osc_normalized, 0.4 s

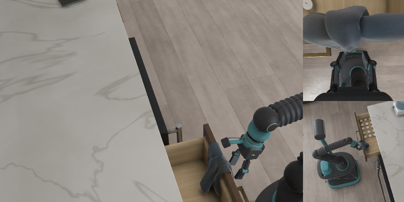R 336 29 68, 38 0 -93, 0 -100 0, 50. Camera 730 929 1347, -11 -71 -69, -97 23 -8

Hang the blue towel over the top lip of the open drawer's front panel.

[-0.195, 0.001, 0.216, 0.000, 0.000, 0.000, -0.03]
